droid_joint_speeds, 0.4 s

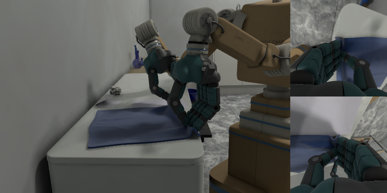R joints 56 18 87 57 -112 -107, 640 -82 60, 5 55 -83, -80 52 29, 0, tips 0 -14 179, 43 7 183, 14 7 183, -14 7 183, -43 7 183. L joints 75 6 57 11 -111 169, 738 86 40, 12 -1 -99, 86 -51 11, 0, tips 0 15 180, 43 -5 183, 14 -5 183, -14 -5 183, -43 -5 183. Torso joints 245. Camera 1286 561 292, -61 -75 -25, -77 64 -4

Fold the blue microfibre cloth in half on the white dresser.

[0.00, 0.00, 0.00, 0.00, 0.00, 0.00, 1.00, 0.000, 0.000, 0.000, 0.000, 0.000, 0.000, 0.000, 0.000, 0.000, 0.000, 0.000, 0.000, 0.000, 0.000, 0.000, -0.39, -0.13, 0.87, -0.36, -0.09, -0.06, 1.00, 0.000, 0.000, 0.000, 0.000, 0.000, 0.000, 0.000, 0.000, 0.000, 0.000, 0.000, 0.000, 0.000, 0.000, 0.000, 0.000]
